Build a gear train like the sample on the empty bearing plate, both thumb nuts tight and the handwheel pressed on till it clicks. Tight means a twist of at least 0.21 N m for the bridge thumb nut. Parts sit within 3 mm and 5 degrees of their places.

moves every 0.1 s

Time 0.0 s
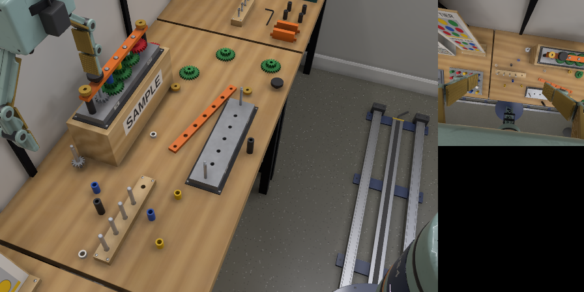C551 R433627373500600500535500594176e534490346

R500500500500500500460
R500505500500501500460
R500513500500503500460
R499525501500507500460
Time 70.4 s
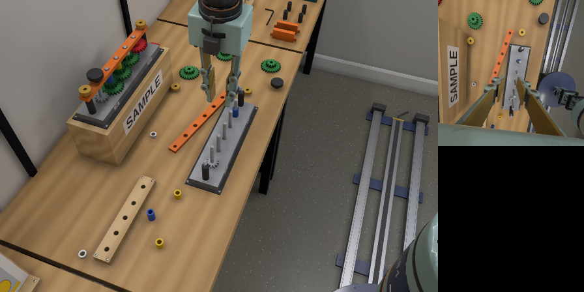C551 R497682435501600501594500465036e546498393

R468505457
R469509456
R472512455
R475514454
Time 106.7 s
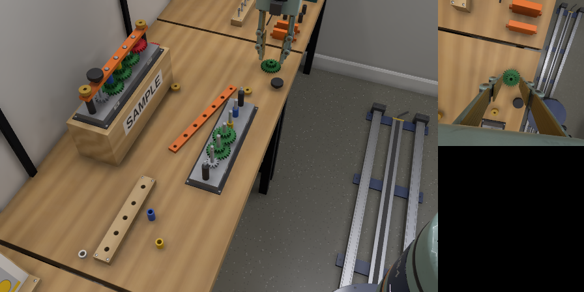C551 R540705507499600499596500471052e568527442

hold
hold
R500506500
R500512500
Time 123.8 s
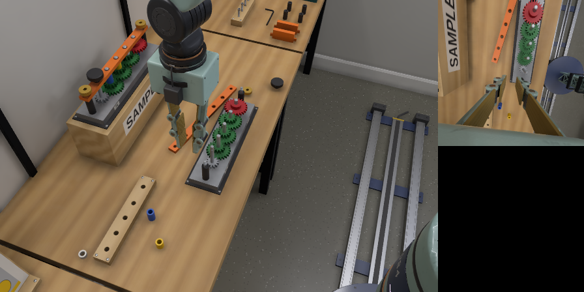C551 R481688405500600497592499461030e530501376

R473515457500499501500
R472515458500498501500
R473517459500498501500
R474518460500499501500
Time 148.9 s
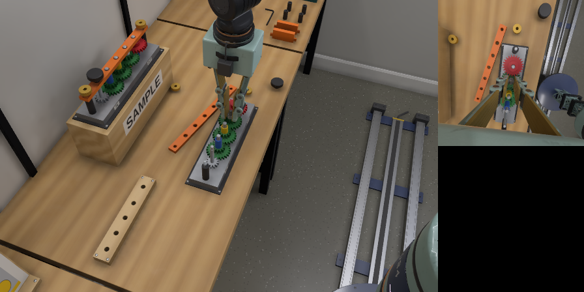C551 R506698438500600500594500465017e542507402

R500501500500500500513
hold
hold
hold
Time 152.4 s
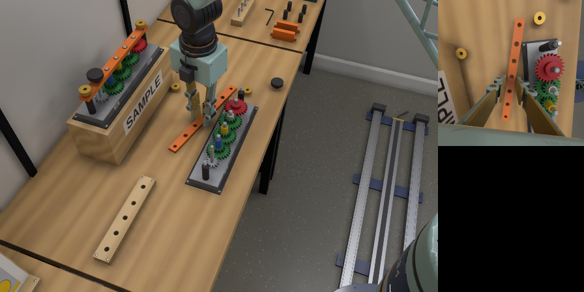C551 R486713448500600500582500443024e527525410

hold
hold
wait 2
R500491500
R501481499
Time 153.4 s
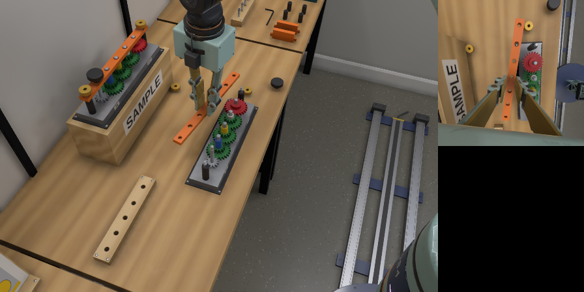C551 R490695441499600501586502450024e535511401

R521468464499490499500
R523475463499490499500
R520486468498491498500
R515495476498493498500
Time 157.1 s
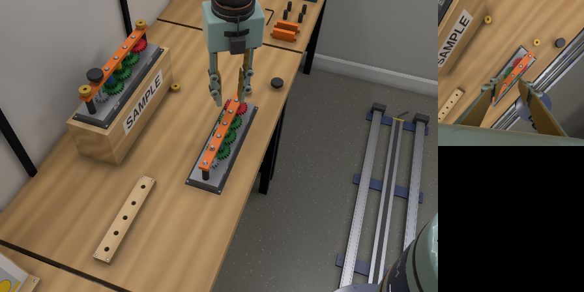C551 R506681438500600499597501526046e550497394

R511498528501464500500
R510500528501465500500
R510501528501465500500
R510502527501464499500
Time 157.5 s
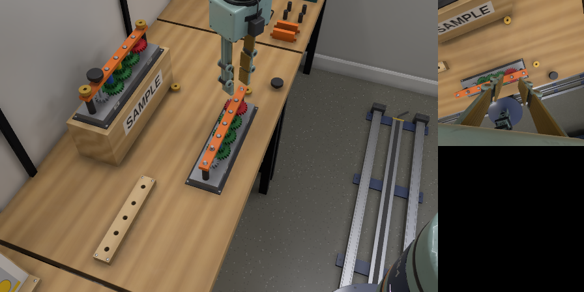C551 R510681449499600499574501567046e554499401

R511504528501464499500
R510506529502463500500
R511508529501463500500
R511511529501463500500
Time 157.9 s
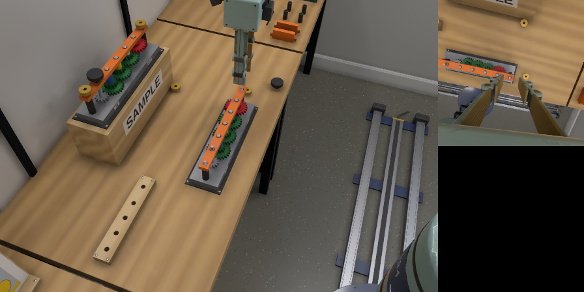C551 R514683461500600499528501596046e556503409

R511514529501464500500
R510521528502465500500
R509528526502467500500
R507535519502476500500
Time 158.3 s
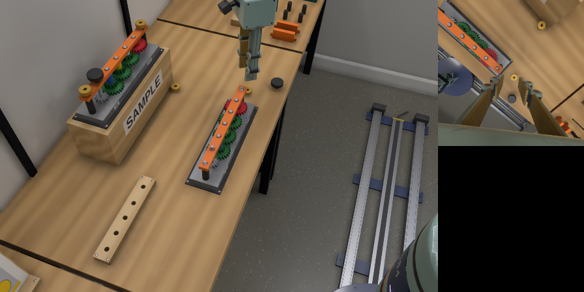C551 R519692474500600499469501595046e556511419

R504538509502488500500
R501532502502496500500
R499524500
R500513499
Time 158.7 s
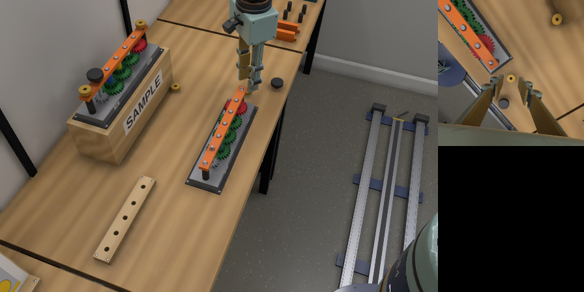C551 R520705477501600499458501591046e553520427

hold
hold
hold
R500502500
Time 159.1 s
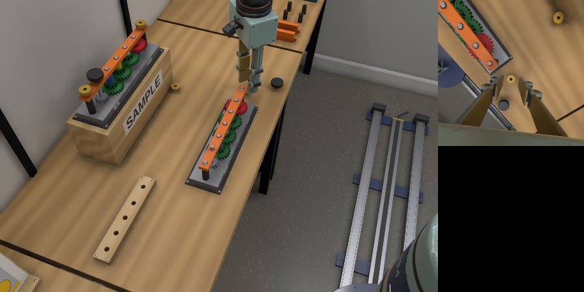C551 R520707477500600500458500591046e552520427

R499507500
R499513500
R499515499
R500512499
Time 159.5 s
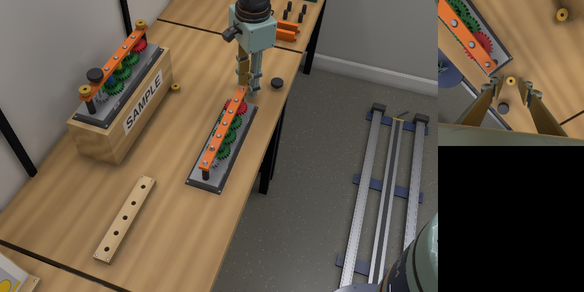C551 R520711477501600500459501591046e550523429

R500506500
hold
hold
R500500500500500501460
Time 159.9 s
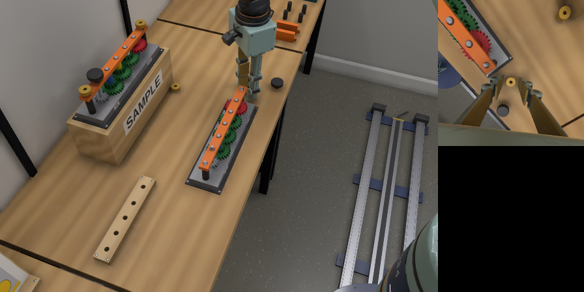C551 R520713477500600500458500591046e550524430

R500500500500500500460
R500500500500500500460
R500500500500500500461
hold
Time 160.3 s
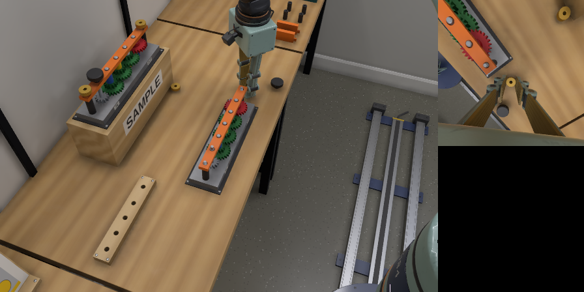C551 R520713477500600500458500591027e550524430

R500500500
hold
hold
R500491500
R500480500
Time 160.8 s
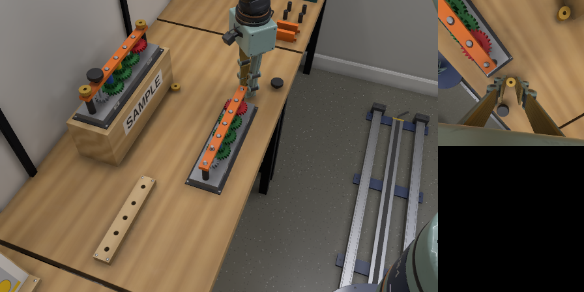C551 R520713477500600500458500591027e551523429

R500465498500499500500
R498457495500497500500
R494453485499490500500
R490456474499481499500
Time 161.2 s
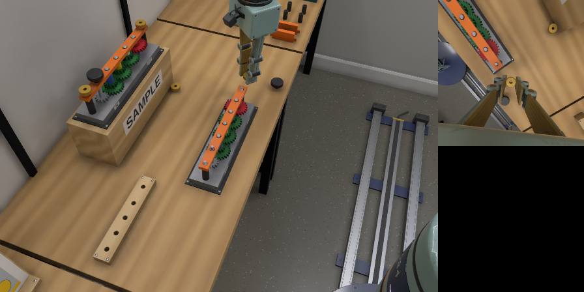C551 R519695474499600501452499588027e555511420

R486465463499473499500
R483474455499468499500
R481482451499465499500
R481487449498464499500
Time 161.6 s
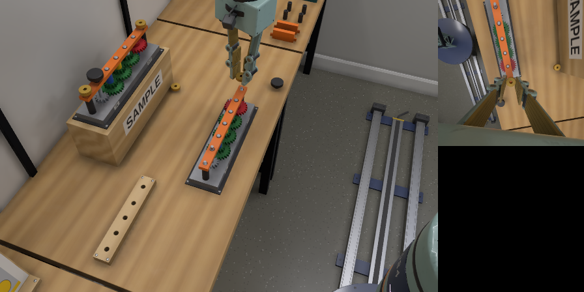C551 R512682456500600502419499558027e554500403

R481492448498463500500
R480495447498463500500
R480497447498463500500
R480499448497463500500
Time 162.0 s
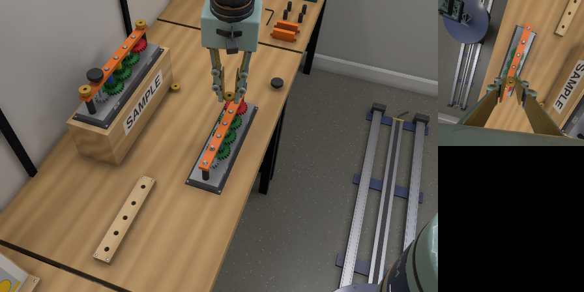C551 R504679434500600502400500508027e550495389

R481502448497462500500
R481505448498463500500
R481508447498463500500
R481510449498464500500
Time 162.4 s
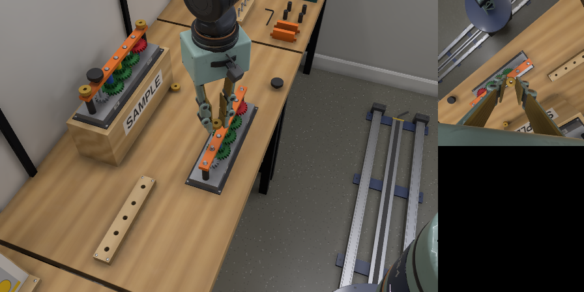C551 R496681411501600502411501454027e543493377

R483514457498469500500
R487516466497476501500
R493517479497486501500
R497515491498494501500
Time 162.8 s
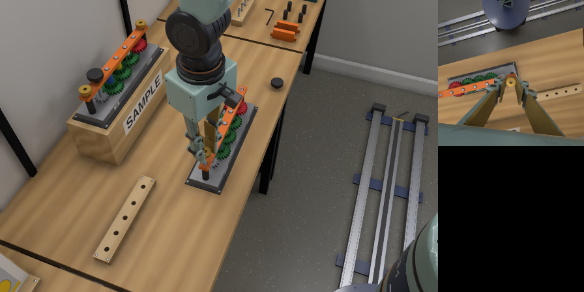C551 R491686397501600501432501426027e534496371

R499509499
hold
hold
hold
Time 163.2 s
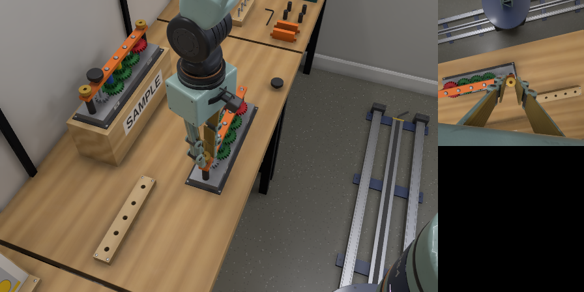C551 R490689396500600500434500425027e533497372

R500505499
R500509499
hold
R500501500
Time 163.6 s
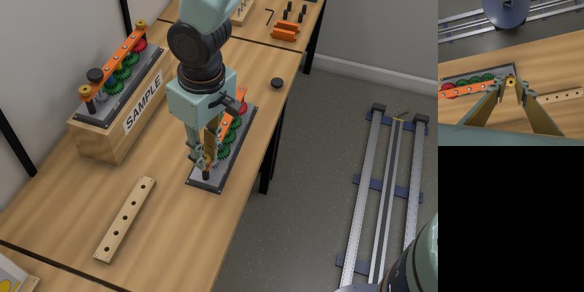C551 R490692396500600500434500425027e531499373

hold
hold
R500500500500517500500
R500500500500534500500
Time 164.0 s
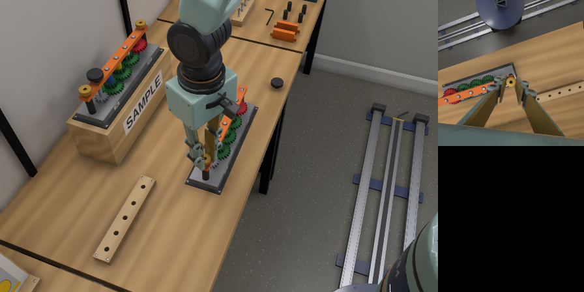C551 R490692396500600500422500437026e531499373

R500500500500541500500
R500500500500541500500
R500500500500541500500
R500500500500541500500
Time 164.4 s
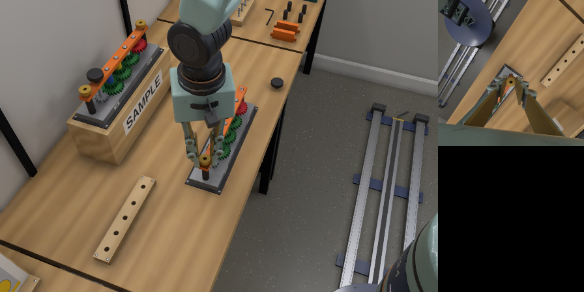C551 R490692396500600500400500494026e531499373

R500500500500541500500
R500500500500540500500
R500500500500541500500
R500500500500541500500
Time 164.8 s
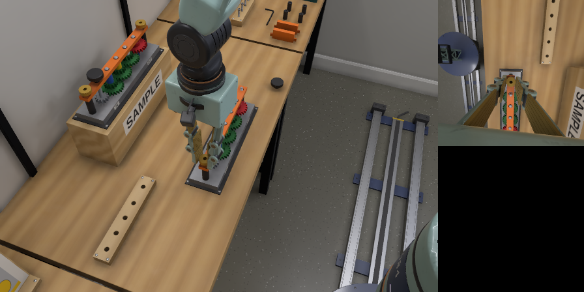C551 R490692396500600500415500553026e531499373

R500500500500541500500
R500500500500541500500
R500500500500541500500
R500500500500541500500
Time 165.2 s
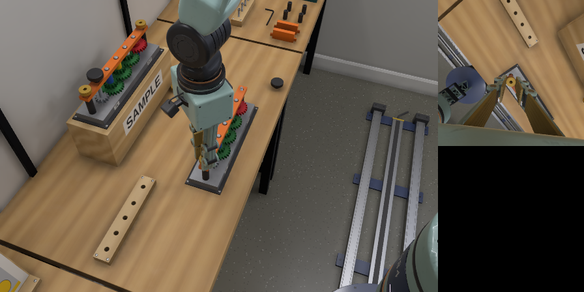C551 R490692396500600500454500589026e531499373

R500500500500541500500
R500500500500542500500
R500500500500542501500
R500500500500541500500
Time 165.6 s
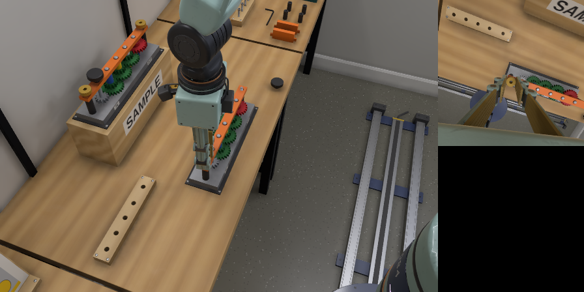C551 R490692396500600500523500597026e531499373

R500500500500541500500
R500500500500541500500
R500500500500541501500
R500500500500541500500
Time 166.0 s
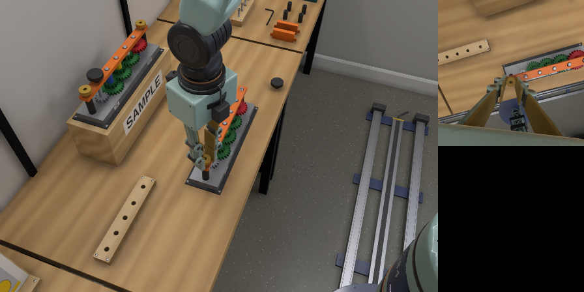C551 R490692396500600500570500571026e531499373

R500500500500541500500
R500500500499541500500
R500500500500541500500
R500500500500541500500
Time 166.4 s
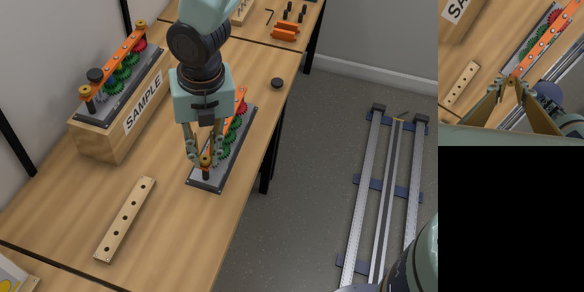C551 R490692396500600500599500510026e531499373

R500500500500541501500
R500500500499542500500
R500500500500542500500
R500500500501541500500
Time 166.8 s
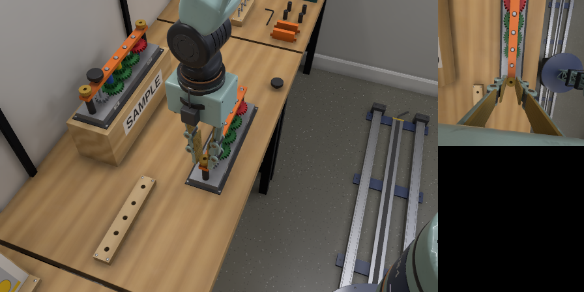C551 R490692396500600501587500450026e531499373

R500500500500541500500
R499500500499541501500
R500500500500541501500
R500500500501541500500
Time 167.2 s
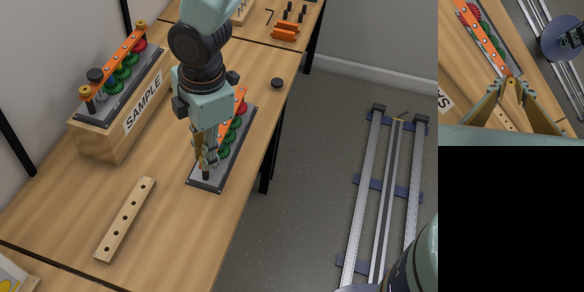C551 R490692396500600500542500409026e531499373

R500500500500541500500
R499500500499542501500
R499500500500542500500
R500500500500539500514
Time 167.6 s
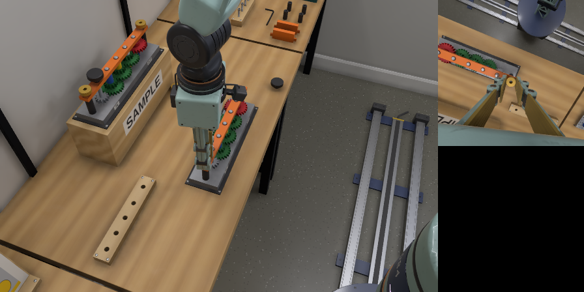C551 R490692396500600500480500402026e531499373

R500500500500524500511
R500500500500509500500
R499500500500501500500
hold
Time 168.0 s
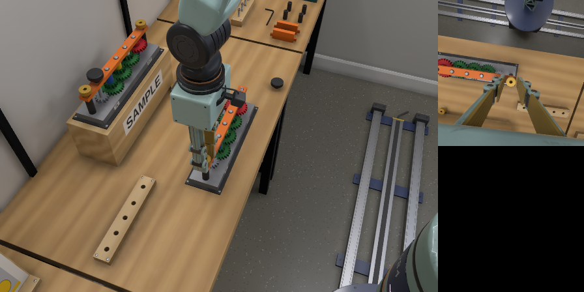C551 R490692396500600500466500406037e531499373

hold
hold
R500500500500482500500
R500500500500465500500
R500500500500459500500
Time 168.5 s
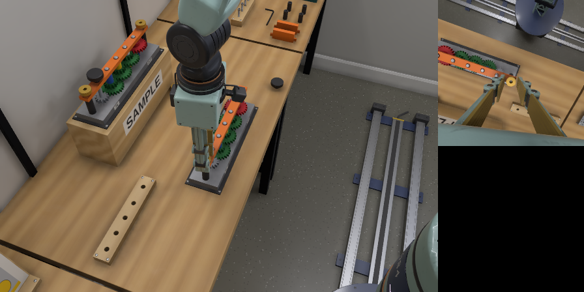C551 R490692396500600500484500401037e531499373

R500500500500459500500
R500500500500458500500
R501500500500458500500
R500500500500459500500
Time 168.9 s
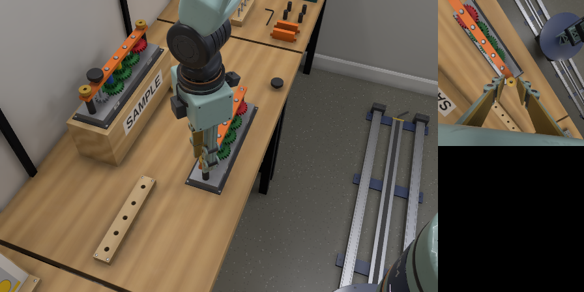C551 R490692396500600500552500414037e531499373

R500499500500459500500
R500499500500459500500
R500500500500459500500
R500500500500459500500
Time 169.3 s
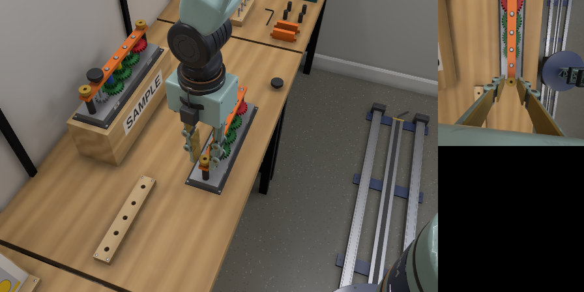C551 R490692396500600500588500453037e531499373

R500500500500458500500
R500500500500459500500
R500500500500459500500
R500500500500459500500
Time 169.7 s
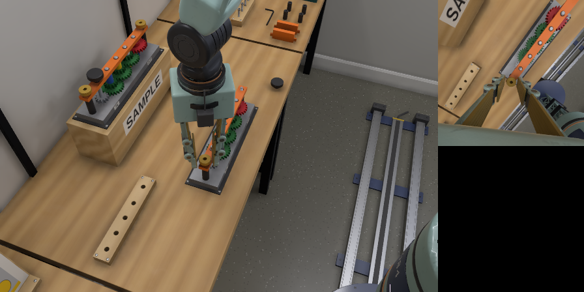C551 R490692396500600500599500514037e531499373

R500499500500459500500
R500500500500459500500
R500500500500458500500
R500500500500459500500
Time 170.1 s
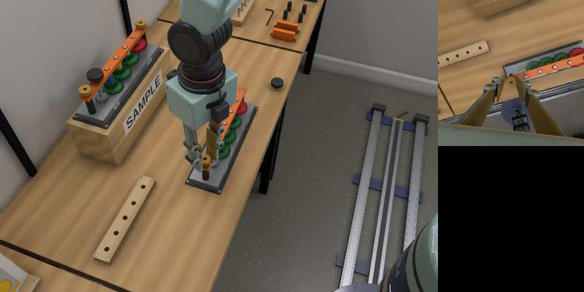C551 R490692396500600500572500569037e531499373

R500500500501459500500
R500500500501459500500
R500500500500458500500
R500500500500458500500
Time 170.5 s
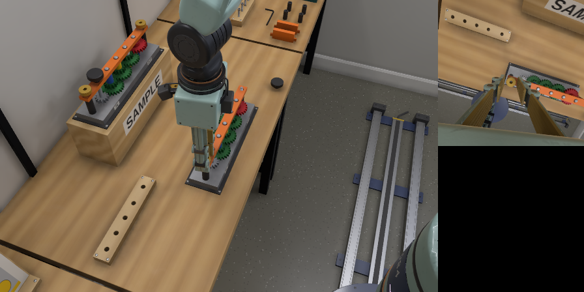C551 R490692396500600500510500599037e531499373

R500500500500459500500
R500500500500459500500
R500500500500459500500
R500499500500459500500
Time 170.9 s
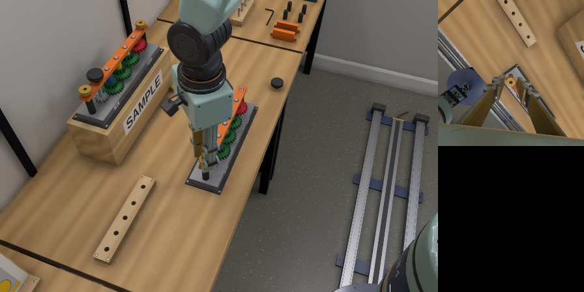C551 R490692396500600500457500590037e531499373

R500499500500459500500
R500500500500459500500
R500500500501458500500
R500500500501459500500
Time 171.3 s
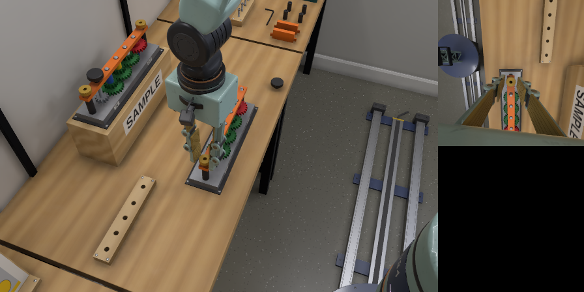C551 R490692396500600500409500541037e531499373

R500500500500459500500
R500500500500459500500
R500500500500459500500
R500500500500459500500
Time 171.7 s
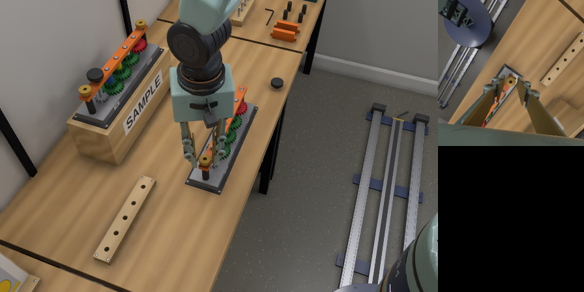C551 R490692396500600500402500480037e531499373

R500500500500459500500
R500500500500458500500
R500499500500461500500
R500500500500476500500
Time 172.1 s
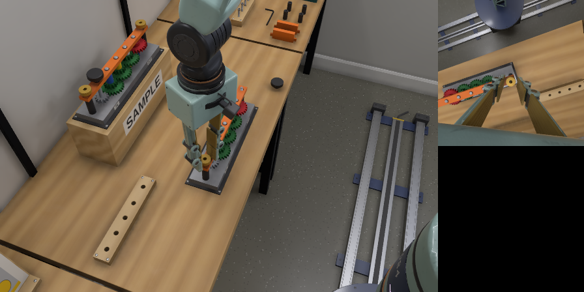C551 R490691396500600500431500428037e531499373

R500500500
hold
R500500500500501500463
R500500500
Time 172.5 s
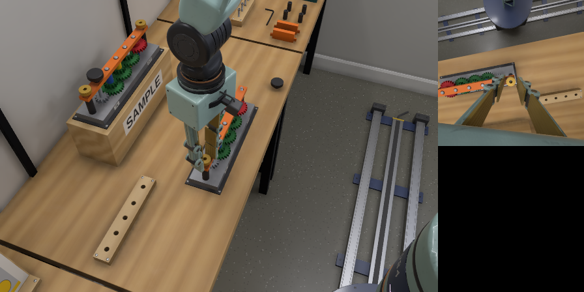C551 R490691396500600500436500423037e531499373

hold
hold
hold
hold
R500500500500517500500
